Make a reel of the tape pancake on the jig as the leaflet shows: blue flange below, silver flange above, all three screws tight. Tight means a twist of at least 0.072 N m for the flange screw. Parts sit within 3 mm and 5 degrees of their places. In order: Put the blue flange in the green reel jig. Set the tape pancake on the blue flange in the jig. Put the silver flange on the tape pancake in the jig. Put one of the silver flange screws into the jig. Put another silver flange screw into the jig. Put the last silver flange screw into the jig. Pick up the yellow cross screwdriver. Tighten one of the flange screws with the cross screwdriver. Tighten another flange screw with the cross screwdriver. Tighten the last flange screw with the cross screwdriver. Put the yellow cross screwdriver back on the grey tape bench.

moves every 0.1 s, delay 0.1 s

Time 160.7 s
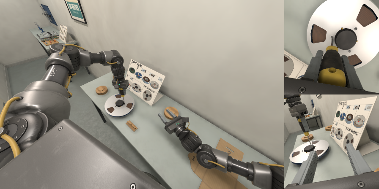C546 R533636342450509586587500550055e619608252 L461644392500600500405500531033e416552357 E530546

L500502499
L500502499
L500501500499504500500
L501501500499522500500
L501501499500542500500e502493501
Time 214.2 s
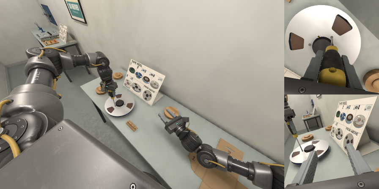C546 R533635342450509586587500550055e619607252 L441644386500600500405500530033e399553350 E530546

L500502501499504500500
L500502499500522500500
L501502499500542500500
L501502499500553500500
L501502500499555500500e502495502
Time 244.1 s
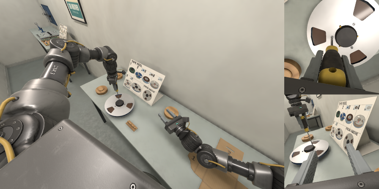C546 R533635342450509586587500550055e619607252 L446643406500600500512500401033e417549358 E530546

L501500499500445500500
L501499498500446500500
L501499498500445500500e498503500
L501499499500445500500
L501499499500445500500e500498500
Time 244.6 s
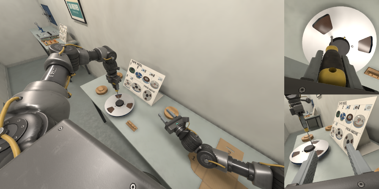C546 R533635342450509586587500550055e619607252 L446643405500600500589500455033e415553357 E530546

L501500499500444500500
L502499500500445500500e501500501
L501500501499445500500e503498502
Re499499500 L501500500500445500500
L500500500500445500500
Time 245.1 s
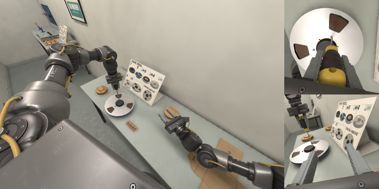C546 R533634342450509586587500550055e619607252 L447642405500600500586500550033e416552357 E530546

L502498502500445500500e501500500
Re500501499 L499501501499445500500e503499501
L500498501500446500500
L501498501500446500500e501497501
L499502499500445500500
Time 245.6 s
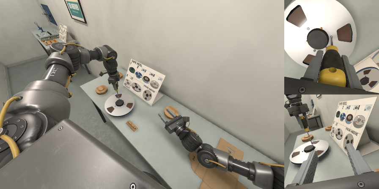C546 R533635342450509586587500550055e619607252 L447643406501600500506500600033e416553357 E530546

L501498501500445500500e501499501
L500499500500445500500
L500499501500445500500e503498501
Re500499500 L498500501499445500500
L500500501500449500500e502498501
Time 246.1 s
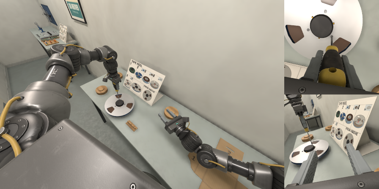C546 R533636342450509586587500550055e618608252 L447644406500600500419500559033e416554358 E530546

L499502499500467500500
L502498501500488500500
L500502499500498500500e501498500
L500503499
L499502499
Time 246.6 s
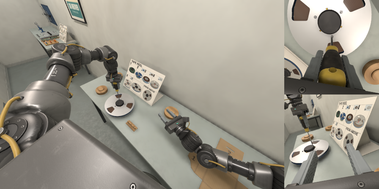C546 R533635342450509586587500550055e619607252 L447643407500600500401500515033e417553358 E530546

L500502500
L500502500
L500502500500503500500
L501502500500522500500
L501502500500542500500
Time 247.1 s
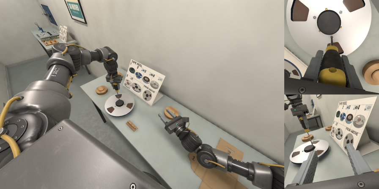C546 R533635342450509586587500550055e619608252 L446644407500600500401500516033e417553358 E530546

L501502500500553500500
L500502500500555499500
L500502499500555499500
L501502499500556500500
L501502499500557500500
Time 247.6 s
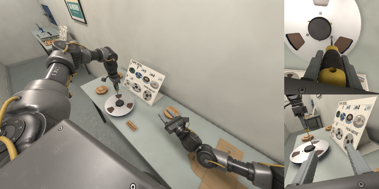C546 R533635342450509586587500550055e619608252 L447644406501600500448501585033e418550358 E530546

L500502499500556500500e499499500
L500502498501555500500
L500502499500556500500e497502500
L498502499500556499500
L498502499500555499500e498501499
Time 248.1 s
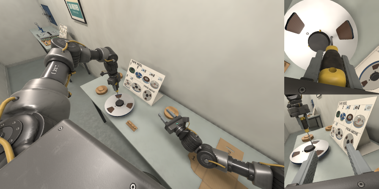C546 R533635342450509586587500550055e619607252 L447644406500600500544500590033e418548358 E530546

L500502499500556500500
L499502500500556500500e499503500
L499502500500556500500
L498502500500555499500e496503499
L499502500500555500500
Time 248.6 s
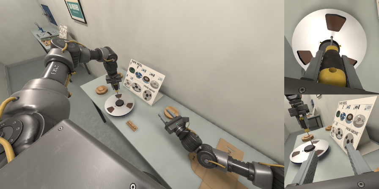C546 R533635342450509586587500550055e619607253 L446643406500600500599500513033e418548358 E530546

L498502501500555499500e498502500
L498502501500556499500
L500502501500555500500e498502500
L500502500501555500500
L500502500501555500500e499501500
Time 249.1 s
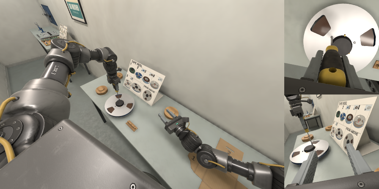C546 R533635342450509586587500550055e619607252 L446644406500600500565500424033e418548358 E530546

L499502502500555499500e499502500
L499502502500552499500
L499502501500533499500
hold
hold
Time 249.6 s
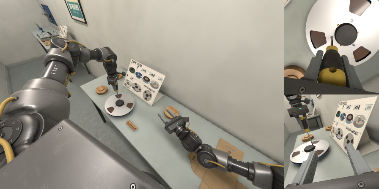C546 R533635342450509586587500550055e619607253 L446644406501600500484500401033e418548358 E530546

L500502500500500500500
hold
L500500500
L500498501
L500496501
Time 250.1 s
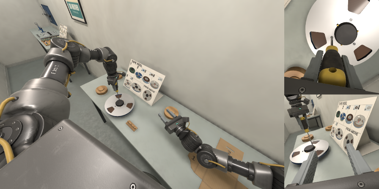C546 R533635342450509586587500550055e619607252 L446644406500600500481500402033e418548358 E530546

L500495500500496500500
L500497498501478500500
L500499498500458500500
L500500498500447500500
L500499499500445500500
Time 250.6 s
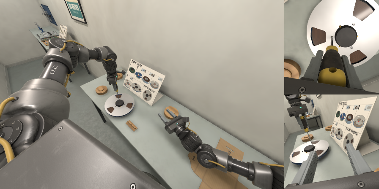C546 R533635342450509586587500550055e619607252 L445643406501600500512500401033e416549358 E530546

L500500500499445500500
L501499500499445500500
L502499498500445500500
L502500499500445501500e500500501
Re500500500 L501500499500445500500
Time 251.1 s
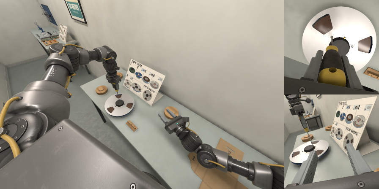C546 R533635342450509586587500550055e619607252 L446643405501600500590499456033e415553357 E530546

L502499499500446500500
L502498500500445500500e501500500
L500501500499445500500e503500501
L501499501500445500500
L501500500500446500500e500499500
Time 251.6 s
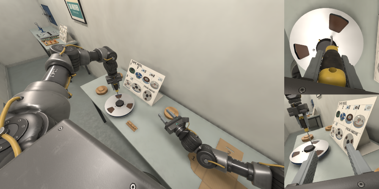C546 R533636342450509586587500550055e619608252 L447644406501600500586500551033e416553357 E530546

L501499500500445500500
L501499500500445500500e503500501
Re501502500 L500500501499445500500e503499501
L501500501500446500500
L499501500500446500500e501501500
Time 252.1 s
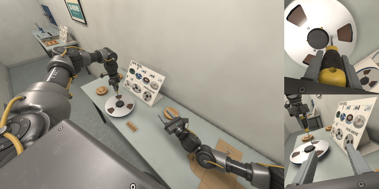C546 R533637342450508586587500550055e618609252 L447645406501600500505500600033e417555358 E530546

Re501499501 L501498502500445500500
L500499501500445500500e502497501
L498501500499445500500
L500497501500446500500e501495500
L499500499500448500500
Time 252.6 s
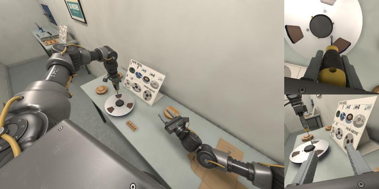C546 R533635342450509586587500550055e619608252 L447643407500600500420500560033e417553358 E530546

L500500500500468500500
L499501499500487500500
L500502500
L500502500
L501503500
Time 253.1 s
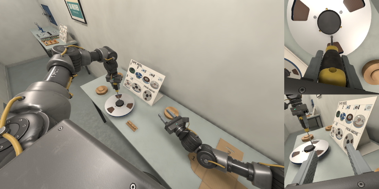C546 R533636342450509586587500550055e619608252 L447644406500600500401500514033e417554358 E530546

L501503500
hold
L499502500500504499500
L499502500500522499500
L501502500500542500500e502493501
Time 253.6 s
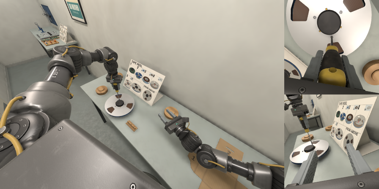C546 R533635342450509586587500550055e618608252 L446645407500600500401500516033e417555358 E530546

L501502500500553500500
L501502500500555500500
L501502499500556500500
L501502499500556500500
L499502499500556499500
